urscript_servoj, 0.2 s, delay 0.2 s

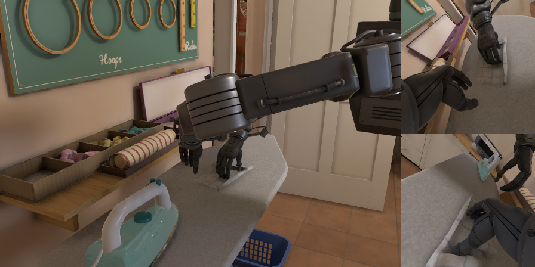R joints 61 36 -89 88 94 -41 -45, 478 -57 891, 1 2 -100, 9 100 2, 68, tips 12 -7 104, 17 74 105, 3 74 105, -11 75 102, -23 75 92. L joints 76 48 -101 101 75 -30 2, 520 111 968, 5 -7 -100, -57 82 -9, 30, tips 12 -18 105, 18 -60 105, 3 -61 105, -11 -61 102, -23 -63 92. Torso joints 833. Base. Camera 37 911 1366, 48 -82 -30, -87 -50 0
servoj([1.0564, 0.6348, -1.5620, 1.5330, 1.6321, -0.7201, -0.7915]) # right
rq_move(40) # right
set_thumb([0.012, -0.007, 0.104]) # right
set_index([0.017, 0.074, 0.105]) # right
set_middle([0.003, 0.074, 0.105]) # right
set_ring([-0.011, 0.075, 0.102]) # right
set_little([-0.023, 0.075, 0.092]) # right
servoj([1.3345, 0.8430, -1.7603, 1.7654, 1.3124, -0.5156, 0.0278]) # left
rq_move(161) # left
set_thumb([0.012, -0.018, 0.105]) # left
set_index([0.018, -0.060, 0.105]) # left
set_middle([0.003, -0.061, 0.105]) # left
set_ring([-0.011, -0.061, 0.102]) # left
set_little([-0.023, -0.063, 0.092]) # left
set_torso([0.833])
set_base([0.000, 0.000, 0.0000])

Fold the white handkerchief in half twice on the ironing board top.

servoj([1.0465, 0.6424, -1.5574, 1.5343, 1.6406, -0.7143, -0.8071]) # right
rq_move(1) # right
set_thumb([0.013, -0.013, 0.101]) # right
set_index([0.017, 0.082, 0.105]) # right
set_middle([0.003, 0.085, 0.105]) # right
set_ring([-0.011, 0.083, 0.103]) # right
set_little([-0.023, 0.083, 0.089]) # right
servoj([1.3352, 0.8437, -1.7601, 1.7659, 1.3133, -0.5162, 0.0272]) # left
rq_move(160) # left
set_middle([0.003, -0.060, 0.105]) # left
set_ring([-0.011, -0.060, 0.102]) # left
set_little([-0.023, -0.062, 0.092]) # left
set_base([0.000, 0.000, 0.0002])
